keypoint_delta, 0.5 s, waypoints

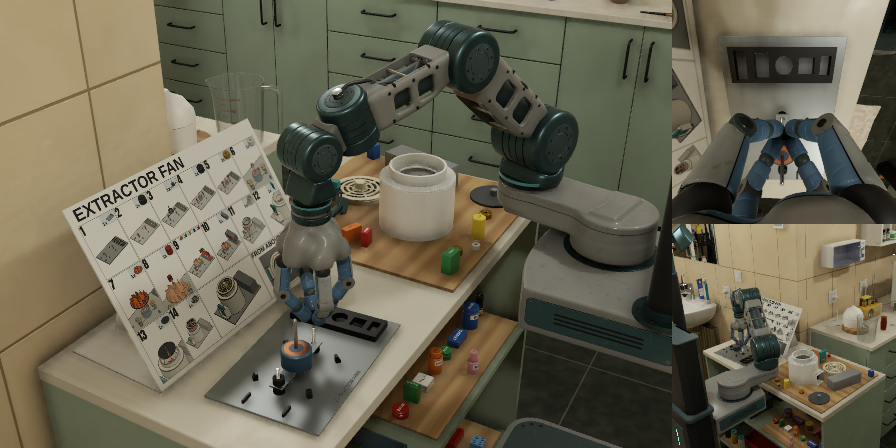R -42 714 1050, 0 100 0, 31 0 -95, 12, tips 0 -15 157, 15 0 157, 0 16 157, -16 0 157. Base. Camera 797, -1 47 88, 100 1 0

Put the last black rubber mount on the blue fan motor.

R497515500501500489493500511t500509496i485500492m500486493r515500492 B500500500
